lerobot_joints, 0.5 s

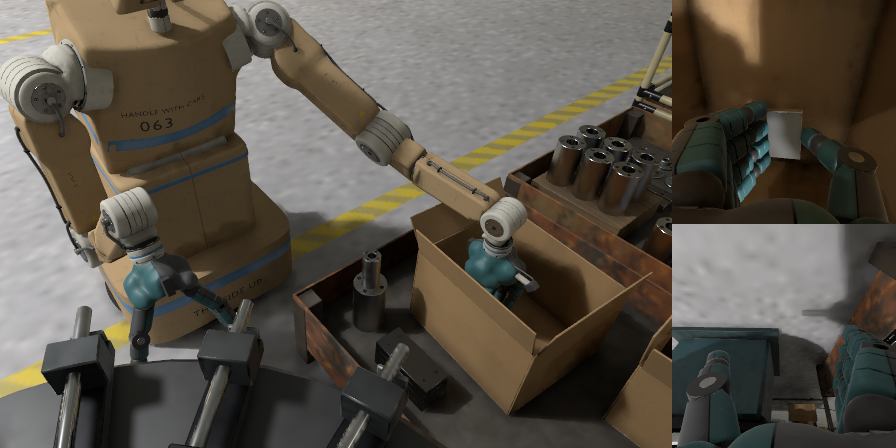R joints 30 3 138 -3 -110 -83, 551 -202 369, 47 0 -88, 0 100 0, 156, tips 0 -96 181, 43 93 184, 14 93 184, -14 93 184, -43 93 184. L joints 69 36 39 26 -83 82, 746 455 212, 1 6 -100, 0 -100 -6, 45, tips 0 37 180, 43 -34 184, 14 -34 184, -14 -34 184, -43 -34 184. Torso joints 7. Camera 1175 -322 1167, -60 45 -66, 60 80 0
{"right_j1.pos": 29.8, "right_j2.pos": 3.0, "right_j3.pos": 137.9, "right_j4.pos": -3.3, "right_j5.pos": -110.4, "right_j6.pos": -83.4, "right_grip.pos": 100, "right_thumb_x.pos": 0.0, "right_thumb_y.pos": -95.8, "right_thumb_z.pos": 180.6, "right_index_x.pos": 42.7, "right_index_y.pos": 92.9, "right_index_z.pos": 183.7, "right_middle_x.pos": 14.2, "right_middle_y.pos": 92.9, "right_middle_z.pos": 183.7, "right_ring_x.pos": -14.2, "right_ring_y.pos": 92.9, "right_ring_z.pos": 183.7, "right_little_x.pos": -42.7, "right_little_y.pos": 92.9, "right_little_z.pos": 183.7, "left_j1.pos": 68.9, "left_j2.pos": 36.1, "left_j3.pos": 38.9, "left_j4.pos": 25.7, "left_j5.pos": -83.2, "left_j6.pos": 81.6, "left_grip.pos": 29, "left_thumb_x.pos": 0.0, "left_thumb_y.pos": 37.1, "left_thumb_z.pos": 180.0, "left_index_x.pos": 42.7, "left_index_y.pos": -33.5, "left_index_z.pos": 183.6, "left_middle_x.pos": 14.2, "left_middle_y.pos": -33.5, "left_middle_z.pos": 183.6, "left_ring_x.pos": -14.2, "left_ring_y.pos": -33.5, "left_ring_z.pos": 183.6, "left_little_x.pos": -42.7, "left_little_y.pos": -33.5, "left_little_z.pos": 183.6, "t1.pos": 6.5}

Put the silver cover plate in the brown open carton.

{"right_j1.pos": 29.8, "right_j2.pos": 3.0, "right_j3.pos": 137.9, "right_j4.pos": -3.3, "right_j5.pos": -110.3, "right_j6.pos": -83.4, "right_grip.pos": 100, "right_thumb_x.pos": 0.0, "right_thumb_y.pos": -95.8, "right_thumb_z.pos": 180.6, "right_index_x.pos": 42.7, "right_index_y.pos": 92.8, "right_index_z.pos": 183.7, "right_middle_x.pos": 14.2, "right_middle_y.pos": 92.8, "right_middle_z.pos": 183.7, "right_ring_x.pos": -14.2, "right_ring_y.pos": 92.8, "right_ring_z.pos": 183.7, "right_little_x.pos": -42.7, "right_little_y.pos": 92.8, "right_little_z.pos": 183.7, "left_j1.pos": 69.2, "left_j2.pos": 35.6, "left_j3.pos": 36.3, "left_j4.pos": 25.4, "left_j5.pos": -80.9, "left_j6.pos": 81.0, "left_grip.pos": 19, "left_thumb_x.pos": 0.0, "left_thumb_y.pos": 25.1, "left_thumb_z.pos": 177.3, "left_index_x.pos": 42.7, "left_index_y.pos": -27.2, "left_index_z.pos": 182.4, "left_middle_x.pos": 14.2, "left_middle_y.pos": -27.4, "left_middle_z.pos": 182.3, "left_ring_x.pos": -14.2, "left_ring_y.pos": -27.4, "left_ring_z.pos": 182.3, "left_little_x.pos": -42.7, "left_little_y.pos": -27.2, "left_little_z.pos": 182.4, "t1.pos": 6.6}
